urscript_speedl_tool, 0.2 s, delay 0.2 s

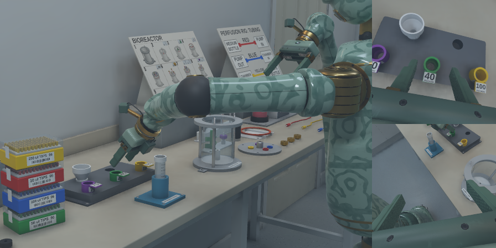R 289 251 1765, -61 66 -45, -56 5 83, 110. L -171 476 1598, -54 76 36, 55 0 83, 58. Base. Camera 566, 0 23 97, 100 -2 0

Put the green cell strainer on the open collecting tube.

speedl(in_tool([0.000, 0.000, 0.000, 0.00, 0.00, 0.00]), a=5) # right
rq_move(0) # right
speedl(in_tool([0.000, 0.005, 0.007, 0.00, -0.04, 0.00]), a=5) # left
rq_move(120) # left
set_base([0.000, 0.000, 0.00])
